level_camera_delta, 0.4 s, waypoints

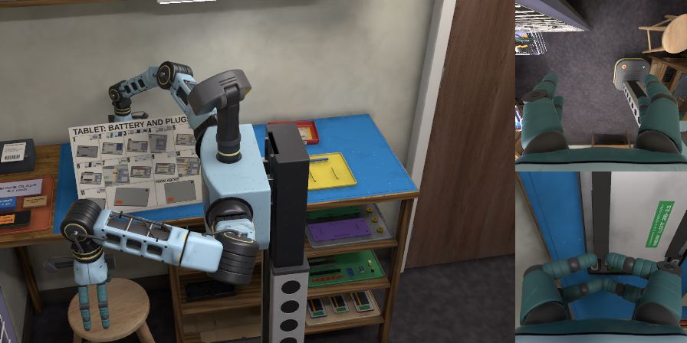R -491 1345 2034, -5 100 -1, 19 0 -98, 9, tips 19 -12 109, 19 13 109, -19 6 107, -19 -5 107. L -336 1037 959, 0 100 0, -16 0 99, 112, tips 19 66 131, 19 -66 131, -19 -66 131, -19 66 131. Base. Camera 2227, 0 59 81, 100 -1 0

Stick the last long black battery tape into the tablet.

R496507499500500500491t500506496i500491494m500494496r500506496 L500500500 B500500500
